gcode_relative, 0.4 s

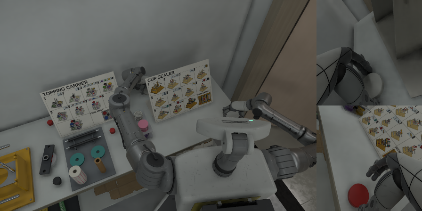R 510 -283 52, 1 1 -100, 49 87 1, 66, tips 12 10 134, 26 92 135, 7 92 135, -10 43 71. L 804 221 15, 1 -1 -100, -46 89 -1, 66, tips 12 -10 134, 25 -91 135, 7 -92 135, -11 -44 71. Base. Camera -190 231 1203, 59 -5 -81, -9 -100 -1

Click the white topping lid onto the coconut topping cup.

T2 G91 G1 X0.0 Y0.0 Z0.0 A0.0 B0.0 C0.0 S42.9
T2 M100 (thumb) 1.0 -2.9 0.0
T2 M100 (index) 0.0 6.9 0.0
T2 M100 (middle) 0.0 6.4 0.0
